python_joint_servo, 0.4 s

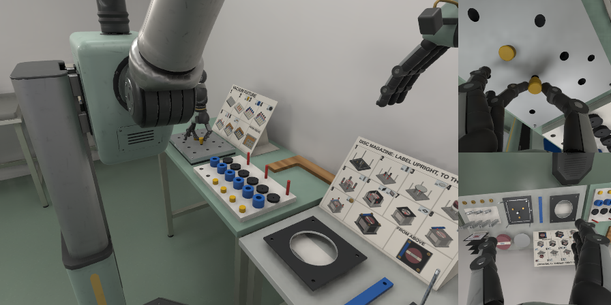R joints -3 145 -3 88 -84 55 1, 402 -537 499, 0 0 -100, 0 100 0, 126, tips 0 -75 145, 23 74 147, 0 74 147, -23 74 147. L joints 95 69 -121 92 -64 0 -112, 468 483 48, 0 1 -100, 71 -71 0, 18, tips 0 20 144, 23 -78 145, 0 -16 146, -23 -78 145. Torso joints 845. Base. Camera -68 -729 622, 45 77 -45, 87 -50 1
right.servo_j([-0.058, 2.528, -0.056, 1.536, -1.463, 0.960, 0.022])
right.gripper.move(0.126)
right.move_thumb(0.000, -0.075, 0.145)
right.move_index(0.023, 0.074, 0.147)
right.move_middle(0.000, 0.074, 0.147)
right.move_ring(-0.023, 0.074, 0.147)
left.servo_j([1.649, 1.202, -2.104, 1.611, -1.111, 0.005, -1.955])
left.gripper.move(0.018)
left.move_thumb(0.000, 0.020, 0.144)
left.move_index(0.023, -0.078, 0.145)
left.move_middle(0.000, -0.016, 0.146)
left.move_ring(-0.023, -0.078, 0.145)
torso.move(0.845)
base.move(0.000, 0.000, 0.000)

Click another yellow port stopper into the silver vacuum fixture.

left.servo_j([1.623, 1.189, -2.107, 1.595, -1.085, 0.003, -1.957])
left.gripper.move(0.003)
left.move_thumb(0.000, 0.005, 0.139)
left.move_middle(0.000, 0.005, 0.137)
left.move_ring(-0.023, -0.079, 0.145)
